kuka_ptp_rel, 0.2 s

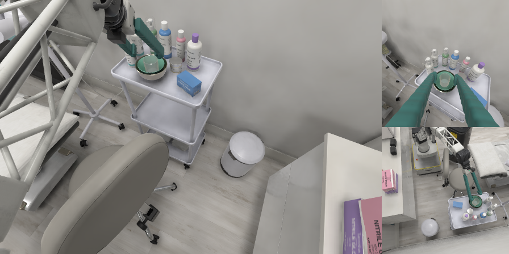R joints -22 39 48 0 52 -1, 1230 485 1007, 61 26 -75, 39 -92 0, 78. Torso joints 105. Camera 742 89 1436, 49 18 -85, 42 -91 5

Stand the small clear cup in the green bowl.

PTP_REL {A1 -0.01, A2 -2.36, A3 2.74, A4 -0.01, A5 -0.38, A6 0.01}
